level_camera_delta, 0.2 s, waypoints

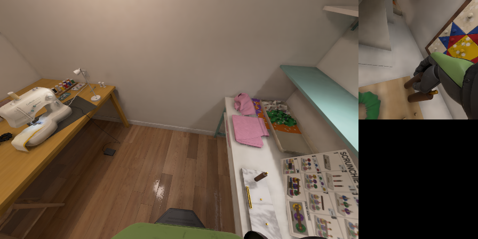R 738 731 -201, 0 100 0, 81 0 59, 17, tips 14 30 124, 24 61 126, 6 61 125, -10 41 57. Base. Head 5 48. Camera 1578, 0 74 67, 100 0 0

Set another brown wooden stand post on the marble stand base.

R500500500500500500485t501507498i499494498m500497499r500501499 B500500500 E500501
